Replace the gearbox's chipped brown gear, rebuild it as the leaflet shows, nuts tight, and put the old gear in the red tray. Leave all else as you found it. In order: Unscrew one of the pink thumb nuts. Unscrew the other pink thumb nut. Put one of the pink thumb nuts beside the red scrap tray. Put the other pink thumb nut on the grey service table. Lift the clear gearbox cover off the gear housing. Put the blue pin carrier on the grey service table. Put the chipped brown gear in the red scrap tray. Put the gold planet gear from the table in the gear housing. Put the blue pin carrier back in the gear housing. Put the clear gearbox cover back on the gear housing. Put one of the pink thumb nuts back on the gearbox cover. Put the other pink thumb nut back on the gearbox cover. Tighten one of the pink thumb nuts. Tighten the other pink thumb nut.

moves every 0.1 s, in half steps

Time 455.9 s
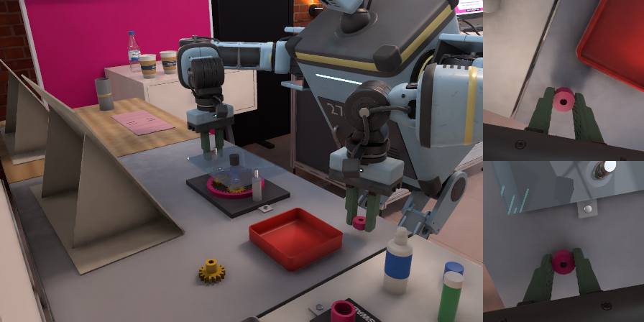C522 R477599497500600499420500440027e462543573 L548598408500600500428500570025e620537380

R502516501 L498528499500500500517
R502520501 L498522499e497498501
R501518498500500500516e499506502
R500510500 Le500500500
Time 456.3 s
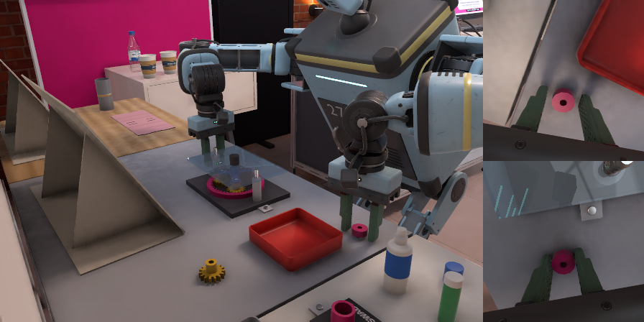C522 R477602497500600500420500440029e462545573 L548602408500600500428500570042e619537380

hold
hold
hold
hold
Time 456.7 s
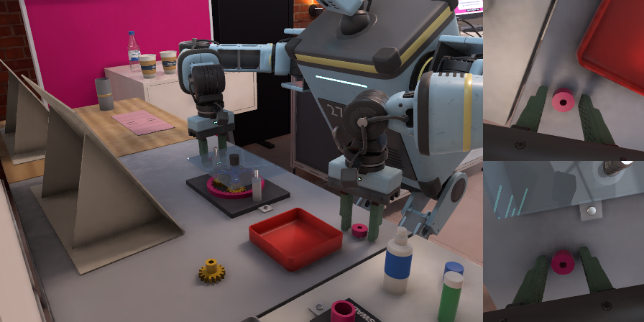C522 R477603497500600500420500440043e462545573 L548602408500600500428500570042e619538380

R500486500 L500484500
R501466498 L501466498
R499434497e503464499 L503442499
R501412496500502500500 L500424500500500500503
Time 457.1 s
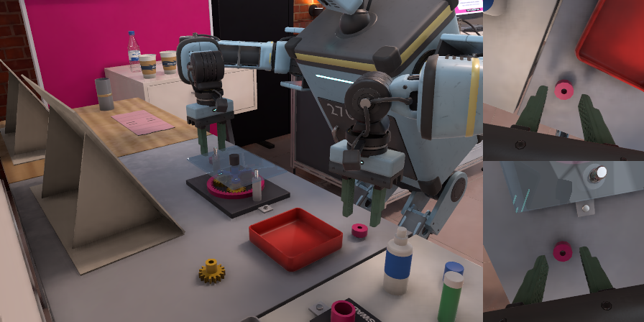C522 R477592497500600499420500440043e462541573 L548592408500600500428500570042e620535380

R504408491500512500500 L500418500500502500500
R509422482500526500503 L500426500501508498487
R517446456500552500500e507460457 L498454499500524500500
R525472435501578498496 L498484499500536500500
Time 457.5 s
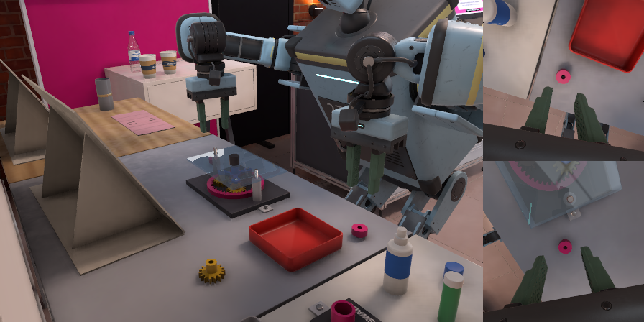C522 R480577490500600499406500467044e464532567 L548579408500600500438500578030e620531381

R529490421501590498500 L501500498500526500500
R531498415500596500500e520476417 L500502500500510500500
R532498416499598502500 Le499496502
R530498419500596500500
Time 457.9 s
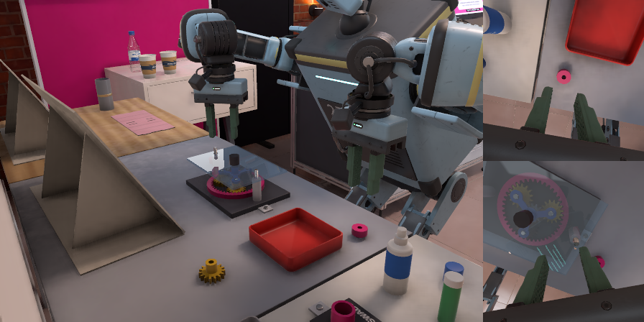C522 R487576472500600500408500538042e468526549 L548579408500600500444500583030e620531381

R527500427498584499500
R522504438500572500503
R519508450499560502500
R516514462499546502496
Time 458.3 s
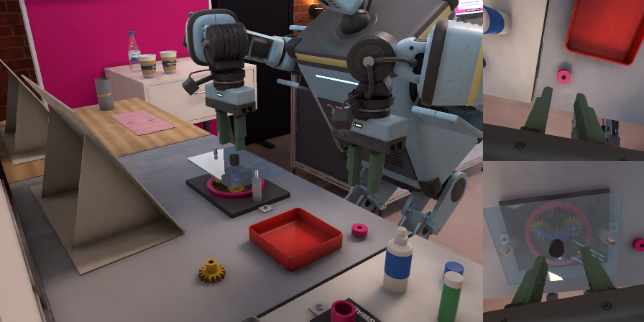C522 R491578459499600500439500579045e473524535 L548579408500600500444500583030e620531381

R508512481498526499500
R502504494e502496497
hold
hold
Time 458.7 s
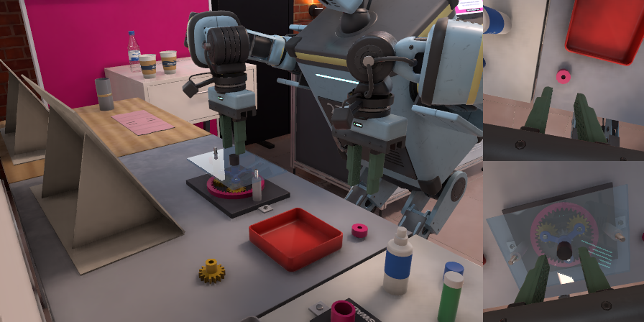C522 R492579457500600500445500583040e474524532 L548579408500600500444500583030e620530381

hold
hold
hold
R499514502
R499530502
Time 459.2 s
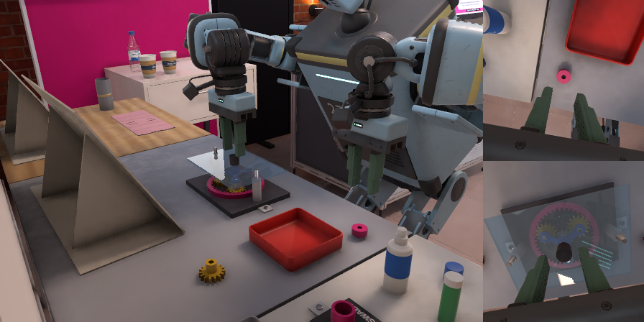C522 R492581457500600499445500583040e474525533 L548579408500600500444500583030e620530381

R499534502
R499528502
R499516502
R500506500
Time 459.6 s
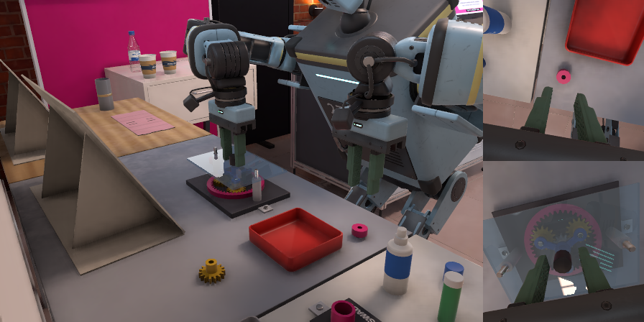C522 R491586458500600500445500583040e473528533 L548579408500600500444500583030e620530381

hold
R500500500500500500470
hold
hold
hold
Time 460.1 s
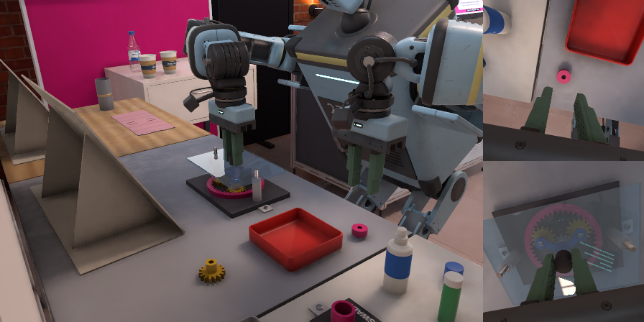C522 R491586458500600499445500583022e473528533 L548579408500600500444500583030e620530381

hold
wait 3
R500476500 L484494513
R498454503 L467490528
R489444517 L457492539
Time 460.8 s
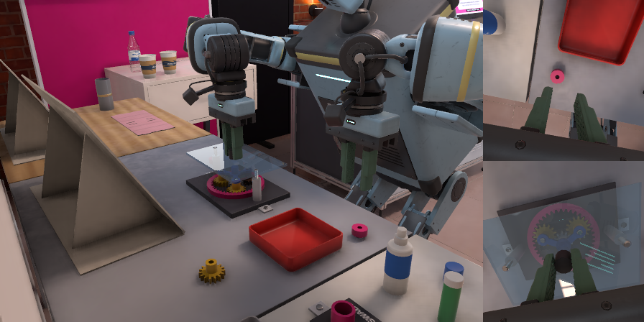C522 R491581458500600499444501583021e473526533 L544578410500600500444500583030e615529381

R479450532e495470533 L453496545
R470466548 L436498556
R464486565 L423500564e400472520
R458498578 L414500570
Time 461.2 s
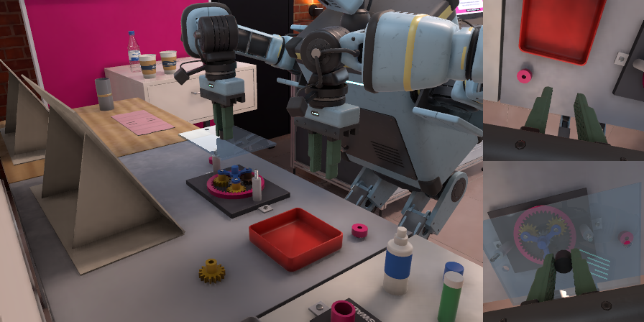C522 R485573468500600499444500583021e470522544 L531578422500600500444500583030e597523384

R453502584 L414502570
R451502587 L416502571e399482543
R451500587 L415498568
R450500589502500501500e492508591 L414498570
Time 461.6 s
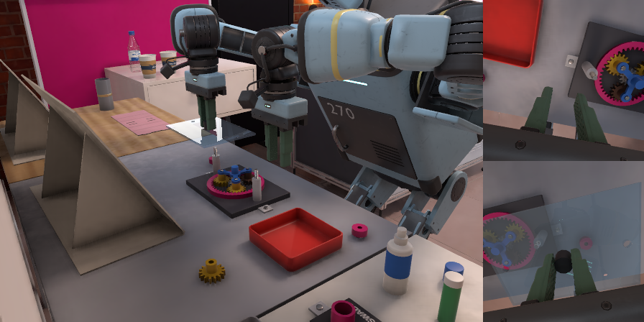C522 R475574487500600499445501583021e465524564 L512578438501600500444500583030e575520394

R451498587 L416500571
R450496585 L423502564e423498561
R451498580e506512581 L433508556
R461500565 L453522541
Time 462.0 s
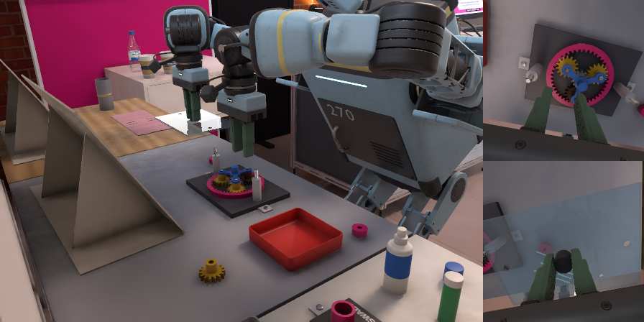C522 R464574506500600499444500583021e466527583 L495579453501600500444500583030e557519407

R474498545 L473534523
R488500521 L490526508
R497500505
L500500500
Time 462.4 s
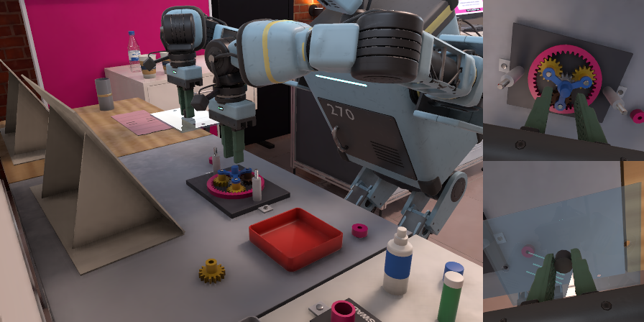C522 R461574513500600500444500583021e467528589 L492583456500600500444500583030e553522410

hold
L500502500
L502516504
L502532508
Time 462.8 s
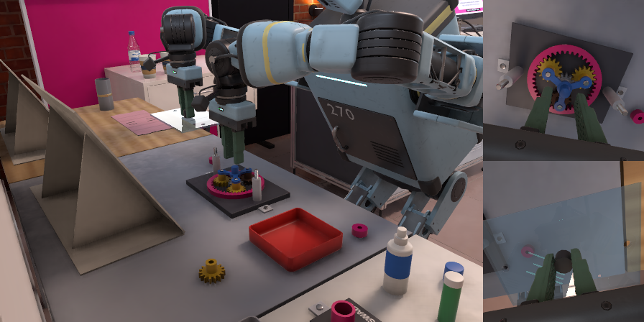C522 R461574513500600500445500583021e467528589 L492584457500600500444500583030e553523410

L502536508
R500498500 L501530506
L501518503
hold
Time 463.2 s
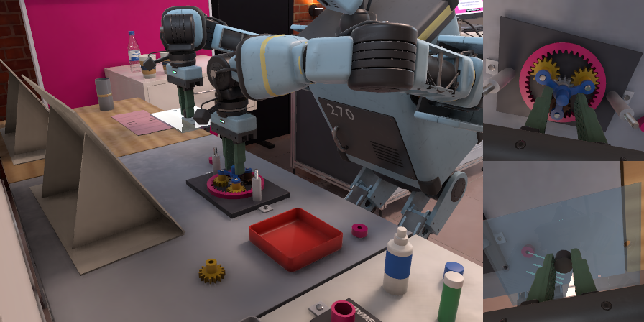C522 R461574513500600500445500583021e467528589 L492591458500600500444500583030e552526410

hold
L500500500500500500476
hold
hold
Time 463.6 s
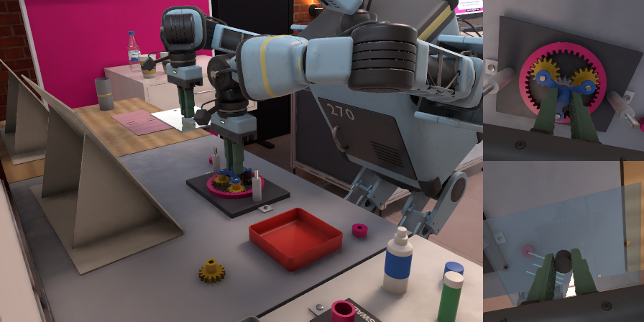C522 R461574513500600500445500583021e467528589 L492591458500600500444500583018e552526410

hold
hold
hold
L499488502
L499472502
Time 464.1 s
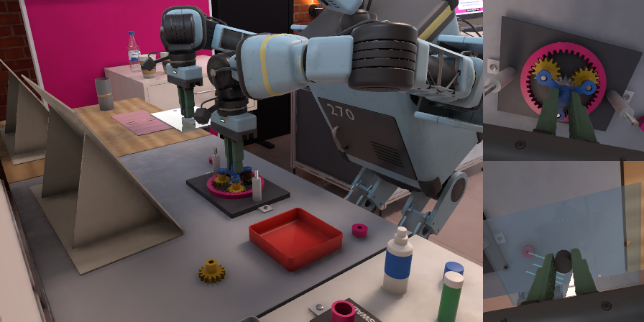C522 R461574512500600500445500583021e467528589 L492590458500600500444500583014e552526410

L503448499e511470502
L512430493
L534440477
L559462462
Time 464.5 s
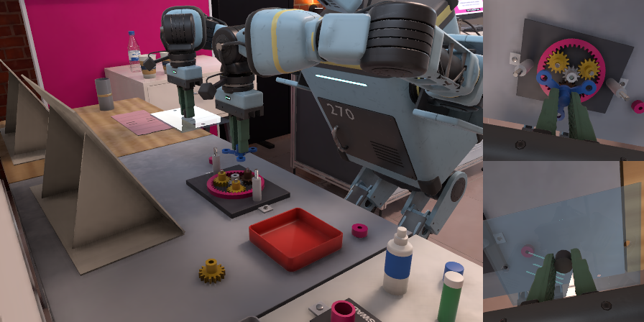C522 R461574513500600500445500583021e467528589 L497577455500600500444500583014e556519408

L578482451e571486444
L590494442
L592500442
L591502443e592506449
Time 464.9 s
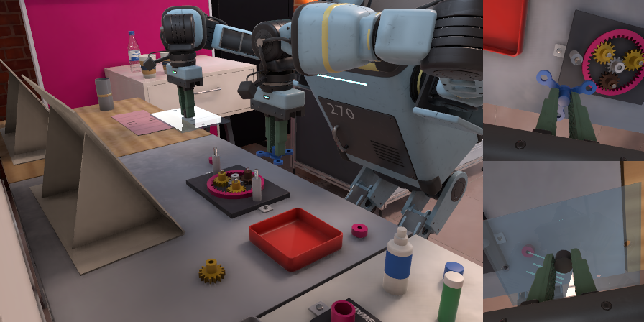C522 R461574513500600500445500583021e467528589 L516576442499600500444499583014e574518395

L594500443
L596502444
L585516449
L568536456e577528475
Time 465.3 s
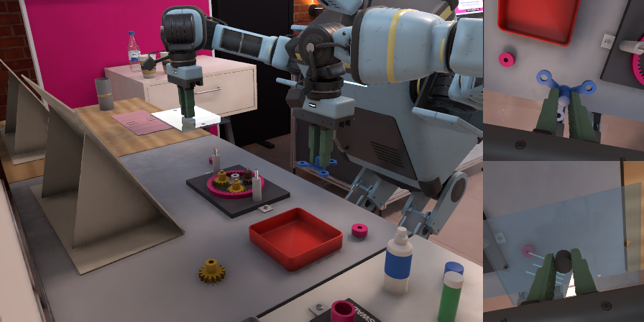C522 R461574513500600500445500583021e467529589 L535578430499600500444499583014e595522385

L542564473
L519582489
L505578496
L500560500e491520496
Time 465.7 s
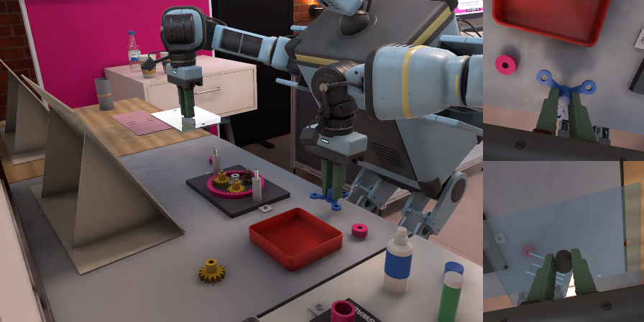C522 R461574513500600500445500583021e467529589 L539594428500600500444500583014e601530382

L499532502500500500500
L499510502
hold
hold
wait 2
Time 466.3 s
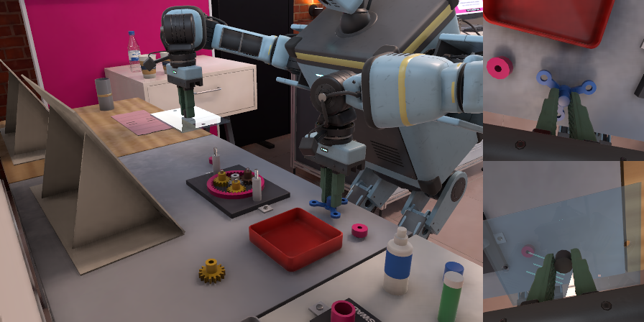C522 R461574513500600500445500583021e467528589 L539597428500600500444500583014e600531382

L500514500
L501528498500500500516
L501522498
hold
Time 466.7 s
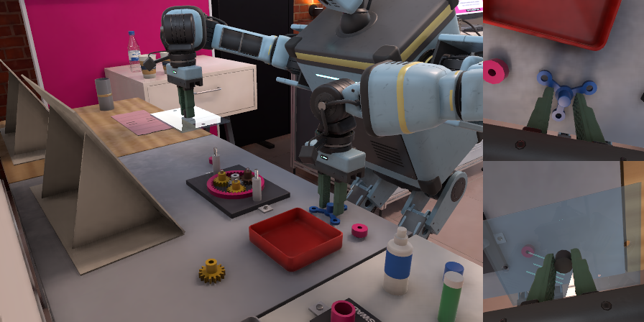C522 R461574513500600500445500583021e467528589 L539601428500600500444500583030e599533381

hold
hold
hold
L502484501
L502464501
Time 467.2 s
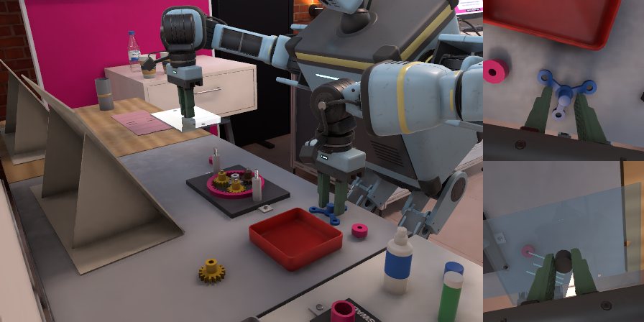C522 R461574513500600500445500583021e467528589 L539600428500600500444500583030e600533381

L500434500
L496412502e509460508
L482414512
L464430529
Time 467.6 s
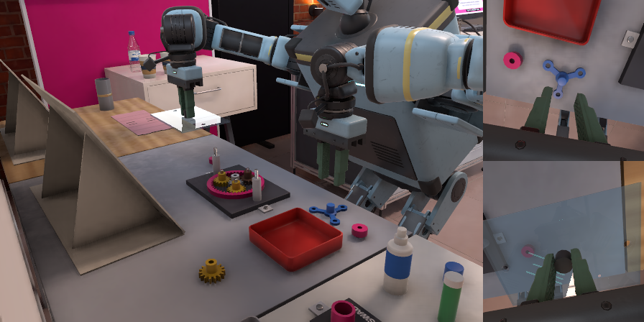C522 R461574513500600500445500583021e467529589 L538583429500600500444500583030e600525383

L440460546
L423488561e403470536
L416500571
L417502574
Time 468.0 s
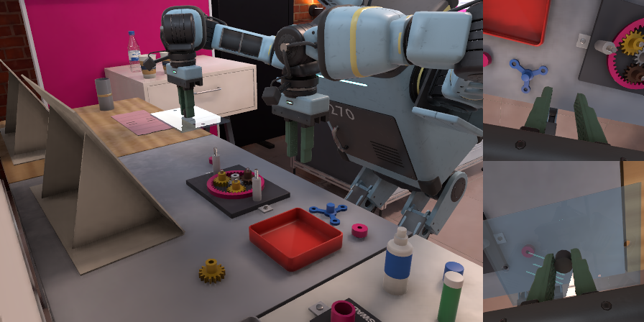C522 R461574513500600500445500583021e467528589 L523577442501600500444500583030e580519391

L416504571e404492556
L413504569
L420514565
L436530556
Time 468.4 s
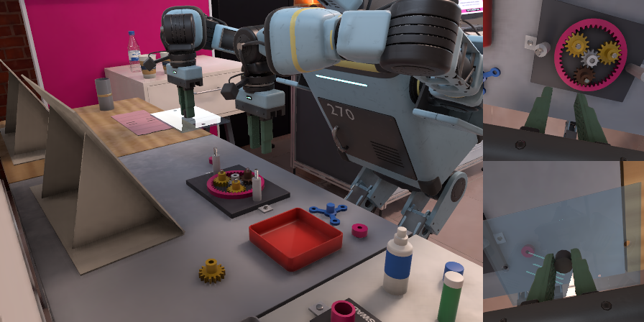C522 R461574513500600500445500583021e467528589 L507578456501600500444501583030e560518405

L460544534e457518531
L481548514
L493530503
L499512502
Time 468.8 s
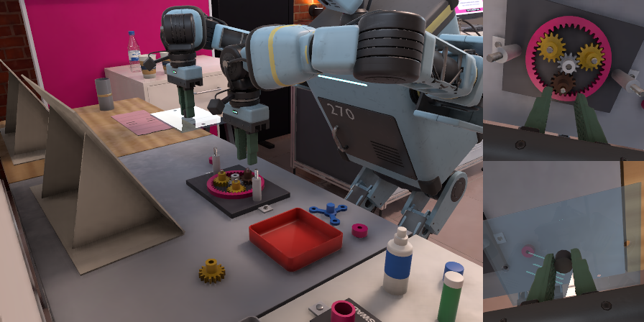C522 R461574512500600500445500583021e467528589 L499588462501600500444500583030e554522409

hold
hold
L499518497
L499536497
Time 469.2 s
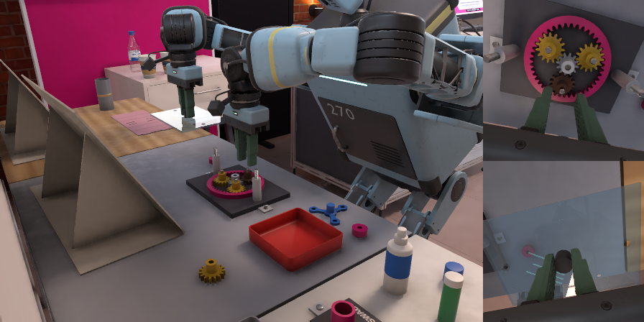C522 R461574513500600500445500583021e467528589 L499589462500600500444500583030e553523409

L502542497
L503536499
L501522498
hold
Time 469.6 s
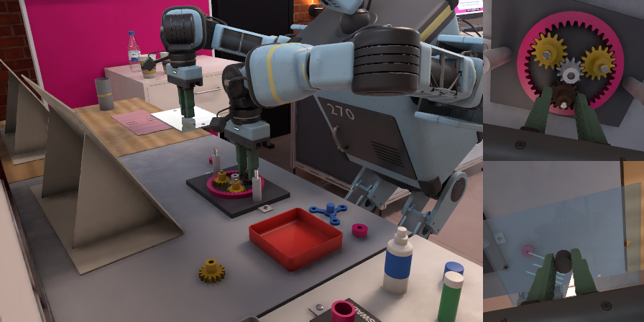C522 R461574513500600500445500583021e467528589 L499597462501600500444500583030e552527408

hold
L500500500500500500477
hold
hold
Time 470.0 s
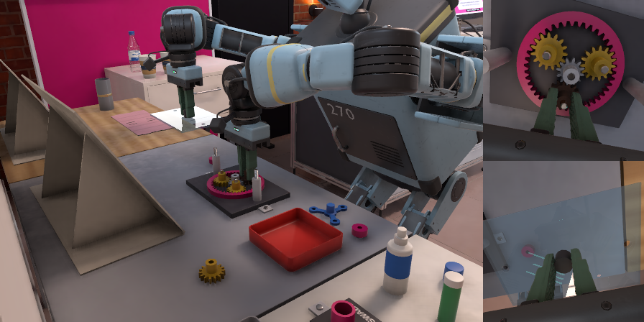C522 R461574513500600500445500583021e467528589 L499597462500600500444500583017e552527408

hold
hold
hold
L501482498e503484502
L503464499
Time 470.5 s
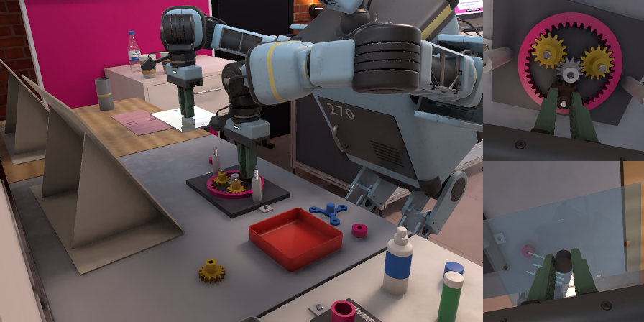C522 R461574513500600500445500583021e467528589 L499594462500600500444500583017e553526408

L503454499
L503450499
L505436496
L506426487
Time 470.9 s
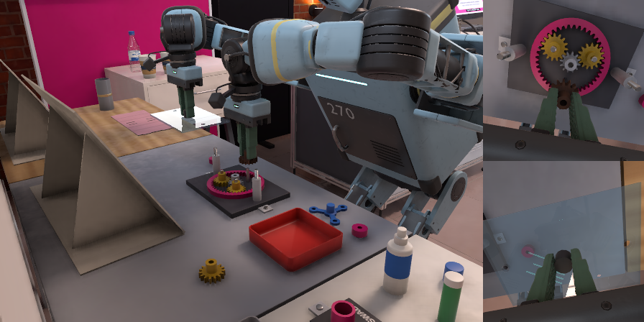C522 R461574513500600500445500583021e467528589 L500582461500600500444500583017e555521408

L512438465e533470483
L520460438
L527480417
L531494403
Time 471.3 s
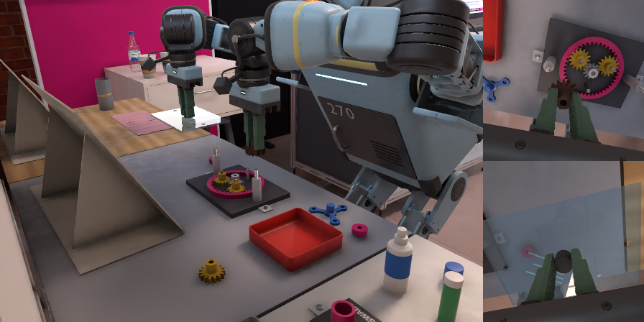C522 R461574513500600500445500583021e467528589 L504574447500600500444500583017e564517402

L535500398e570510450
L536500399
L535498401
L533498401
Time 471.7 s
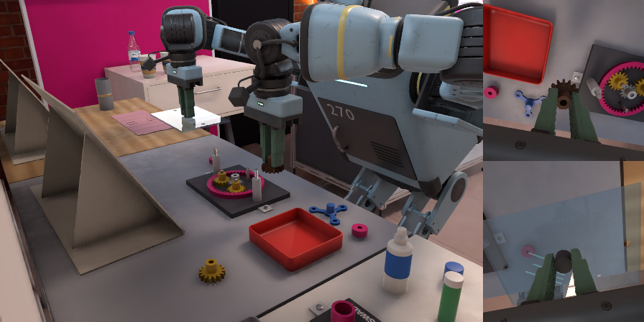C522 R461574513500600500445500583021e467529589 L512574424500600500444500583017e579521391

L533500404e561512471
L533506409
L527528424
L519550443
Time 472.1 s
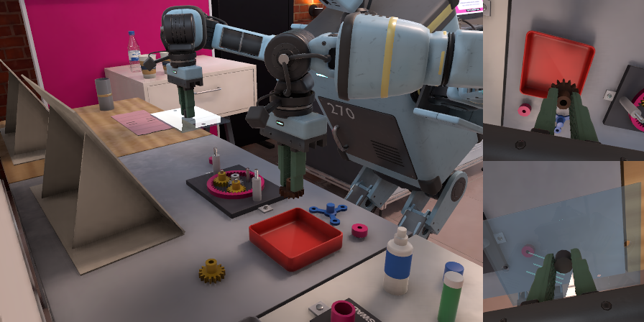C522 R461574513500600500445500583021e467528589 L518579406500600500444500583017e591525385

L511556469
L505552489e506516494
L502530501
hold
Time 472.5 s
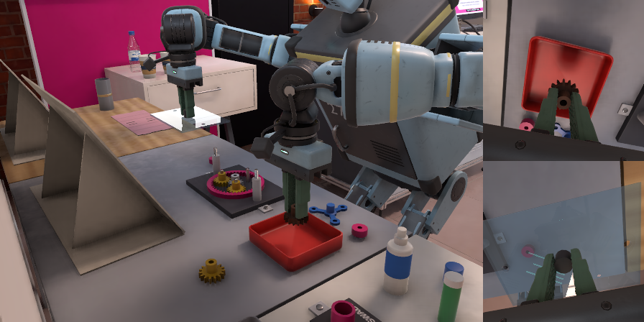C522 R461574513500600500445500583021e467528589 L519587403501600500444500583017e593529383

L500498500
hold
hold
hold
L502526501
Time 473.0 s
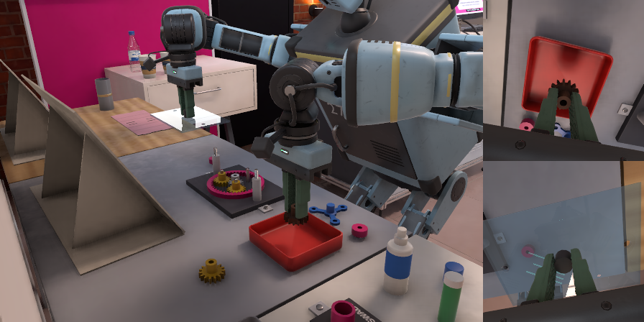C522 R461574513500600500445500583021e467528589 L519587403501600500444500583017e593529383

L503550502
L503552502
L502540501500500500515
L502522501
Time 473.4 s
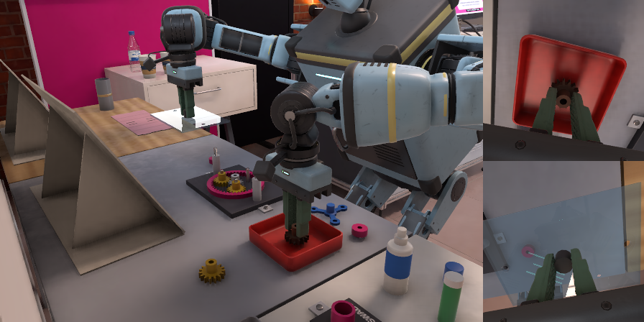C522 R461574512500600500445500583021e467528589 L519597403501600500444500583027e593534382

hold
hold
L500500500
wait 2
L500470500
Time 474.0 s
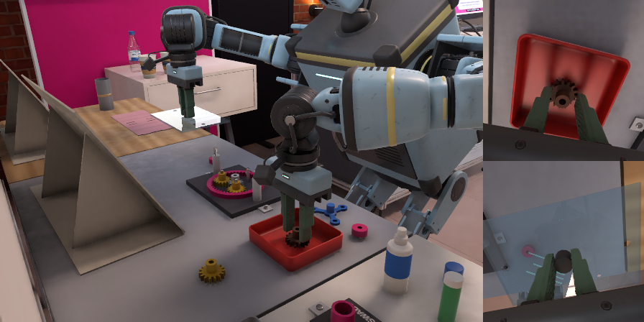C522 R461574513500600500445500583021e467528589 L519598403501600500444500583032e593534382

L497442498e504472505
L482446488
L461466476
L440484464
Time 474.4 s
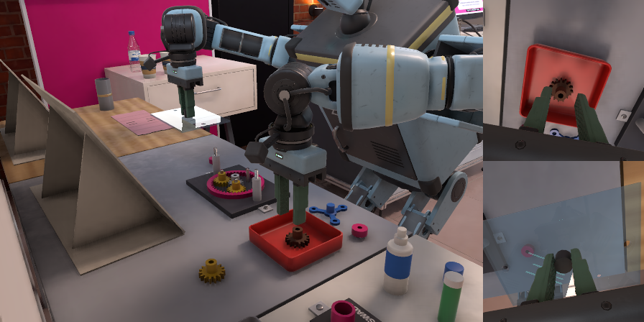C522 R461574513500600500445500583021e467528589 L515588401501600500444500583032e590530384

L427496458
L418502454e426504527
L411502450
L416504453
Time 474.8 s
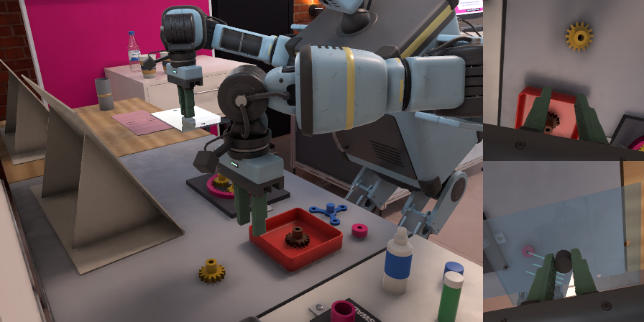C522 R461574513499600500445500583021e467528589 L497587391501600501444500583032e574531390

L429510459
L448520470
L465528481
L482520491
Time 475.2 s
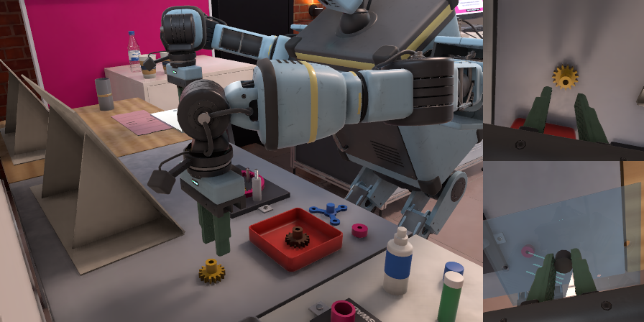C522 R461574513500600500445500583021e467528589 L485591384501600501444500583032e560536398

hold
hold
hold
L498516496
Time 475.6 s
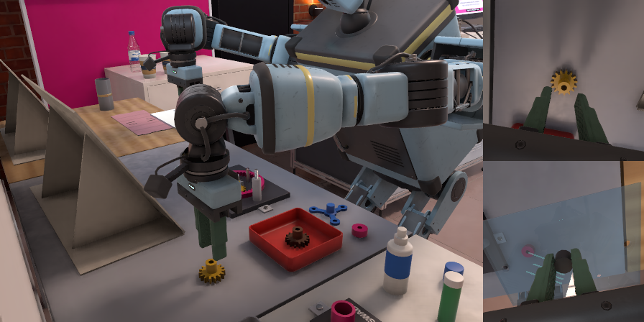C522 R461574513500600500445500583021e467528589 L484592384501600500444500583032e560537399

L494532494
L495536497e493514503
L498530499
L500516500
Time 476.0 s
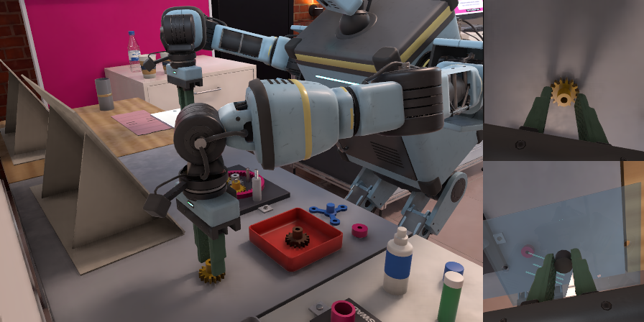C522 R461574513500600500445500583021e467529589 L484598383501600500444500583032e559540399

hold
L500500500
L499500502500500500476
hold
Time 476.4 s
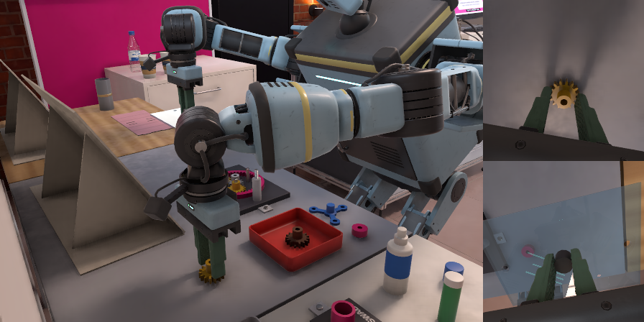C522 R461574513500600500445500583021e467529589 L483599383501600500444500583031e559540399

L500500500
hold
hold
hold
L502496501
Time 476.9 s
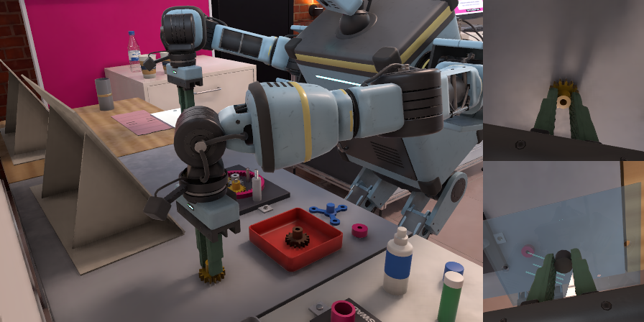C522 R461574513500600500445500583021e467529589 L483599383501600500444500583017e558540399

L502486501
L502454501
L501424503
L502406504e501454510
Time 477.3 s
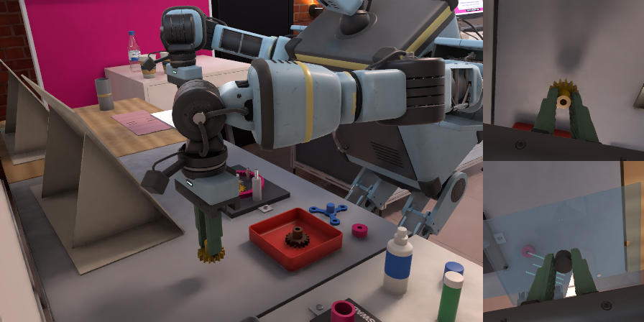C522 R461574513500600500445500583021e467529589 L484588384501600500444500583017e559536399

L505408511
L508430539500498500500
L511460570500496500500e522468493
L515482592500494500500
